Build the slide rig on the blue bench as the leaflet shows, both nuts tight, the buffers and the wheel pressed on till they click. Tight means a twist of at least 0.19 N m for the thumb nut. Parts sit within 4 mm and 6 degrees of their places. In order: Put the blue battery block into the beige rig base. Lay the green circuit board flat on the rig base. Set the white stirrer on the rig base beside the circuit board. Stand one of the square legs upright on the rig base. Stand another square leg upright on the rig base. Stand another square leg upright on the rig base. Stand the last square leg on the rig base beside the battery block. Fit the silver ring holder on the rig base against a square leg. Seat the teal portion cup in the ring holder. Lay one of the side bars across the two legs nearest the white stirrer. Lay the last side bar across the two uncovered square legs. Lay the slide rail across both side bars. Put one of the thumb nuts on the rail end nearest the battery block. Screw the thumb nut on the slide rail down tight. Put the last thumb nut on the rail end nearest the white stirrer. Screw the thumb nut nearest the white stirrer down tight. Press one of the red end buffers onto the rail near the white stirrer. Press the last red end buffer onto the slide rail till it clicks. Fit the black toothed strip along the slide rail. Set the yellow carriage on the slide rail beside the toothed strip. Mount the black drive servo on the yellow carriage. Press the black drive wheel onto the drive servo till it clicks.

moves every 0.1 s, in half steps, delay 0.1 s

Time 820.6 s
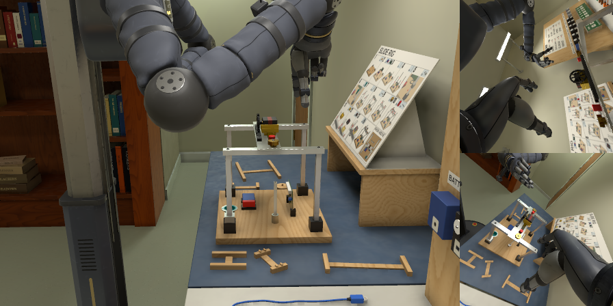C518 R534539471500600500501500600069t515488623i516601625m506544574r490540566l478539560e477528411 L499543550600500499501542591094t515507624i524399625m506399625r490460566l479461559e475526646

R501500487
hold
hold
hold
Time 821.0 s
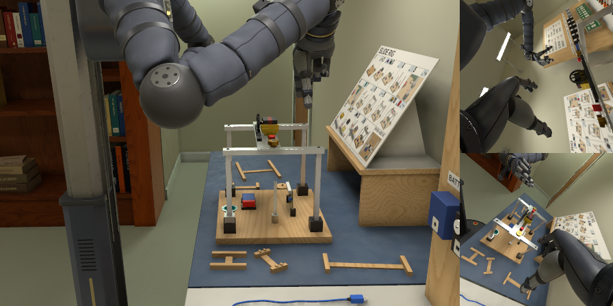C518 R534539469500600500501500600070t515488623i516601625m506544574r490540566l478539560e477527410 L499543550600500499501542591094t515507624i524399625m506399625r490460566l479461559e475526646

hold
hold
hold
hold
